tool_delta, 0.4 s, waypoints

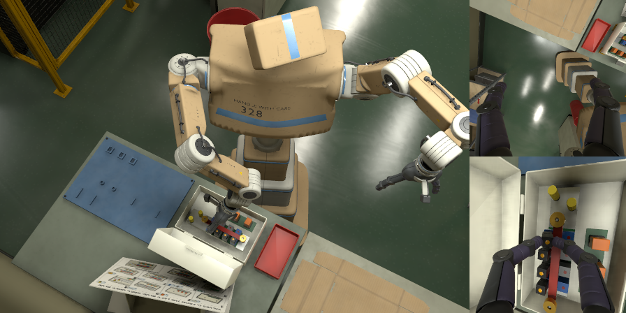R -102 1603 496, -41 90 -13, 41 31 86, 12, tips 0 -15 146, 0 14 146. L 449 1201 471, 0 100 0, -100 0 8, 126, tips 0 75 146, 0 -74 147. Base. Camera 1718, -1 90 43, 100 1 0

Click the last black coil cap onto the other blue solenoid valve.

R504494505483484500488t500512495i500481491 L500500500500500500500
